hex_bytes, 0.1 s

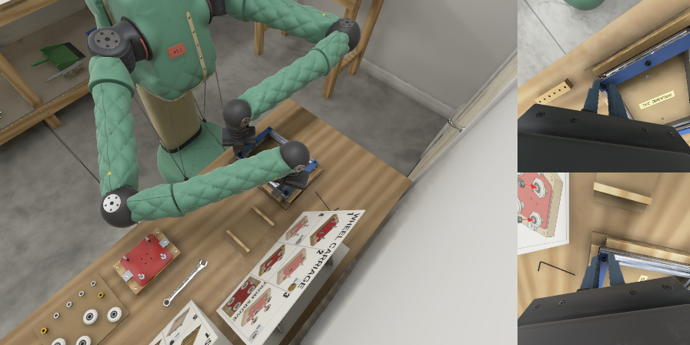R 108 903 446, 0 100 0, -95 0 30, 16. L -53 903 596, 0 100 0, 100 0 6, 16. Base. Camera 974, 1 87 49, 100 -2 0

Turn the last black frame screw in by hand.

7F7800805804801581D9D8028017FC7F87FD564D9D800800800
